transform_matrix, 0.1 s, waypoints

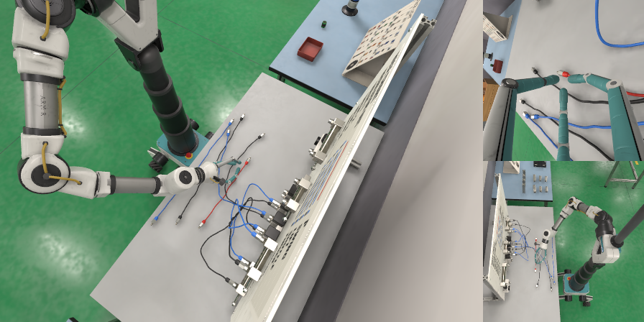R 473 -73 59, 27 74 -61, -21 -58 -79, 18, tips 0 -15 199, 13 8 199, -13 8 199. Base. Camera 709 -396 1038, -22 33 -92, 81 59 2
matrix: 0.940 -0.209 0.268 0.473 -0.340 -0.576 0.743 -0.073 -0.001 -0.790 -0.613 0.059; gripper: 0.018; thumb: 0.000 -0.015 0.199; index: 0.013 0.008 0.199; middle: -0.013 0.008 0.199
base: 0.000 0.000 0.000

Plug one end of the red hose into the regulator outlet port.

matrix: 0.940 -0.209 0.271 0.474 -0.342 -0.577 0.741 -0.072 0.002 -0.789 -0.614 0.056; middle: -0.014 0.008 0.200
base: 0.000 0.001 0.000
